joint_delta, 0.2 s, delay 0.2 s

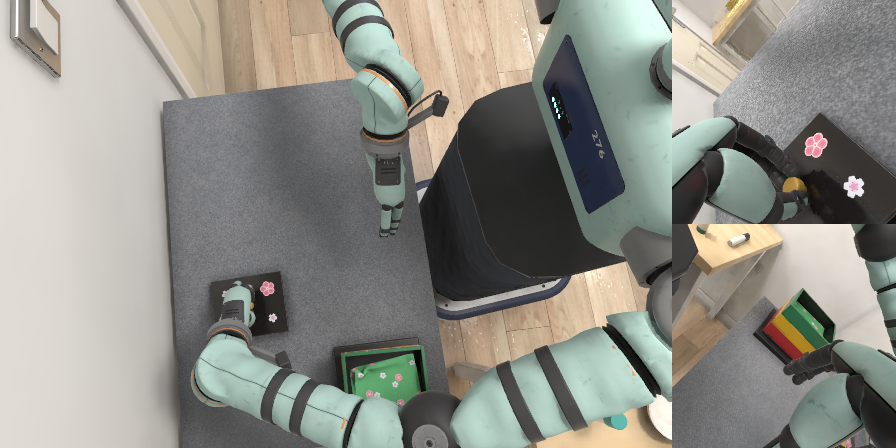R joints 58 44 -53 136 85 -85 40, 329 -14 152, 0 0 -100, 21 98 0, 81, tips 12 -10 103, 18 89 104, 3 89 105. L joints 75 31 -72 48 138 -72 -59, 590 85 30, 0 0 -100, 8 100 0, 10, tips 13 -29 104, 18 -51 105, 4 -52 104. Torso joints 210. Base. Camera 440 169 918, -3 -21 -98, -97 23 -2

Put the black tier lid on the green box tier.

Rt500500500i500500500m500500500 L532539479558521499539490t501489497i499507498m500504499 B500500500
